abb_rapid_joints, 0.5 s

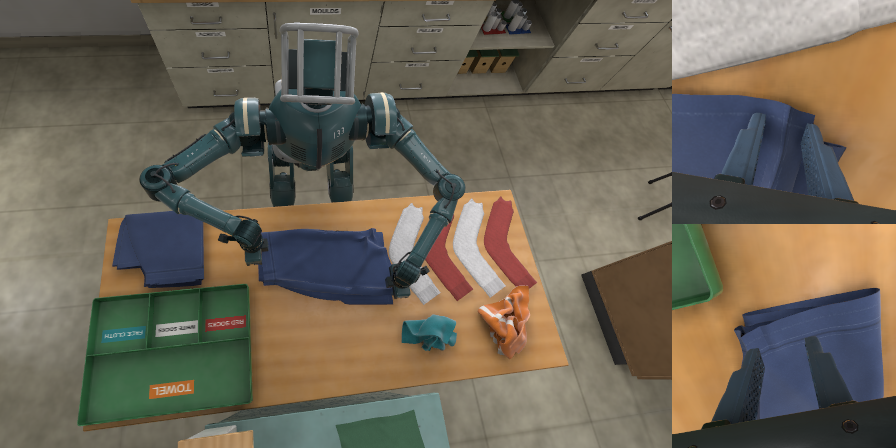R joints 95 55 -94 114 -87 89 -31, 414 -227 132, 0 0 -100, -100 0 0, 36. L joints 82 39 -97 76 -93 77 -52, 544 240 17, 0 0 -100, 100 0 0, 32. Torso joints 353. Base. Camera 806 -107 1323, -37 12 -92, 12 99 8
T_ROB_R: MoveAbsJ [95.3,55.5,-94.1,114.1,-86.9,89.0,-31.5], vmax, fine, tool0;
T_ROB_R: g_MoveTo 36.0;
T_ROB_L: MoveAbsJ [82.2,38.6,-96.6,76.3,-93.3,77.3,-51.5], vmax, fine, tool0;
T_ROB_L: g_MoveTo 31.9;
Set_torso [353.3];
Set_base [0.0,0.0,0.0];

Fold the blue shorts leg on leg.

T_ROB_R: MoveAbsJ [95.3,55.3,-94.1,113.9,-86.9,89.0,-31.5], vmax, fine, tool0;
T_ROB_L: MoveAbsJ [81.7,38.4,-96.7,75.8,-93.4,76.8,-51.8], vmax, fine, tool0;
T_ROB_L: g_MoveTo 22.0;
Set_base [0.1,0.0,0.0];
